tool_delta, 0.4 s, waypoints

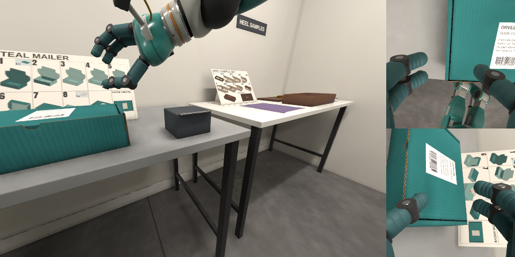R -174 -30 286, -91 40 13, -30 -82 49, 50, tips 0 -34 145, 12 33 146, -12 33 147. L -470 -86 244, 1 100 -1, 84 0 54, 51, tips 0 34 146, 12 -33 147, -12 -33 147. Base. Head 0 19. Camera 151, 0 33 95, 100 0 0

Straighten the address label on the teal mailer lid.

done
